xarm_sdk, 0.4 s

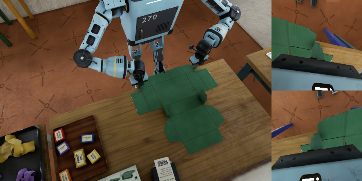R 332 -214 12, 0 -1 -100, 0 100 -1, 0. L 329 221 12, 0 1 -100, -1 100 1, 0. Base. Camera 870 -406 999, -46 14 -88, 35 94 -3
right.set_servo_cartesian([331.8, -213.8, 12.1, -179.4, -0.1, -179.9])
right.set_gripper_position(0)
left.set_servo_cartesian([329.4, 221.2, 12.1, 179.4, 0.2, -179.3])
left.set_gripper_position(0)
base.move(0.0, 0.0, 0.0)

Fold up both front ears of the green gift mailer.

right.set_servo_cartesian([332.3, -208.9, 18.5, -180.1, 0.0, -179.8])
left.set_servo_cartesian([328.8, 215.3, 18.6, 180.3, 0.2, -179.5])
base.move(-0.1, 0.0, 0.0)
